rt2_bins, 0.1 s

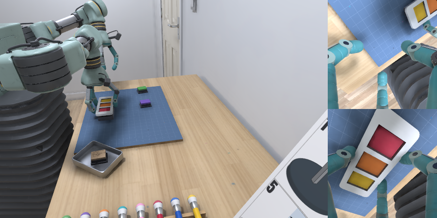R 406 -21 40, 2 0 -100, -98 -22 -2, 64, tips 0 -51 146, 30 18 146, -30 17 145. L 388 168 126, 10 -33 -94, 17 -92 34, 65, tips 0 40 147, 35 -20 146, -35 -20 147. Base. Camera 668 -758 412, -3 88 -47, 100 2 -3

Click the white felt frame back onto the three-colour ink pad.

0 128 128 125 129 128 129 167 128 128 128 128 128 128 128 128 128 128 128 128 128 128 128 138 128 128 128 128 128 128 128 128 128 128 128 128
